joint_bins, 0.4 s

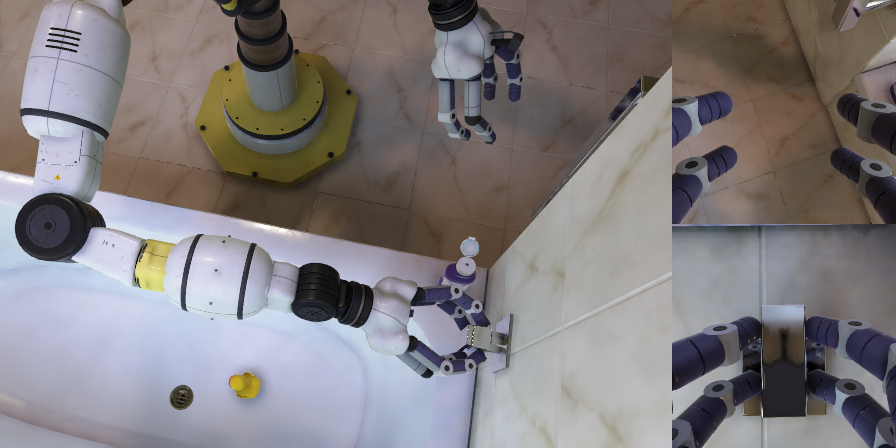R joints 71 50 -79 90 -120 15 106, 1009 -283 581, 76 53 -37, -57 82 0, 38, tips 30 -32 234, 29 31 235, -29 34 235, -29 -34 234. L joints 112 21 -98 113 -107 91 17, 715 77 710, 51 13 -85, 25 -97 0, 96, tips 29 61 235, 29 -60 235, -29 -60 235, -29 61 235. Torso joints 298. Camera 963 -603 1647, -28 26 -92, 69 73 0

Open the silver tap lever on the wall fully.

155 124 112 126 165 172 110 23 128 151 119 128 100 115 128 95 114 128 161 115 128 128 128 128 128 128 128 122 128 128 128 128 128 128 128 128 128 128 128 128 128
